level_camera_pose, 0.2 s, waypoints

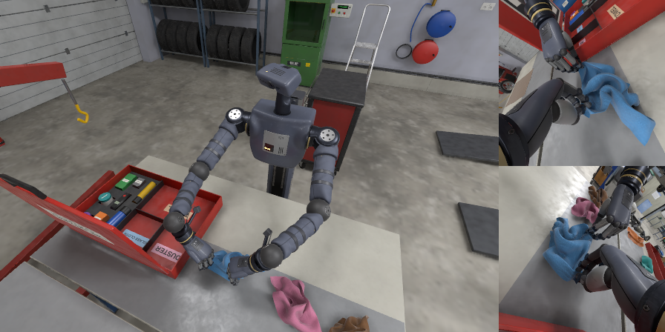R -169 903 438, -3 100 -2, 88 1 -48, 0, tips 16 45 122, 22 57 125, 4 55 124, -13 52 122, -28 54 109. L -30 899 381, -3 100 -3, 99 2 -16, 0, tips 14 -51 120, 28 -51 124, 4 -57 126, -12 -50 122, -28 -51 109. Base. Camera 982, 1 67 74, 100 -1 0
R458726360497600498588501452000t500500500i500500500m500500500r500500500l500500500 L492725345497600497599502484000t500500500i500500500m500500500r500500500l500500500 B500500500

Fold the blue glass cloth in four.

R458720360497600498588501452000t501515493i499489496m500497498r500501500l500499500 L492719345t505479488i491515493m501512494
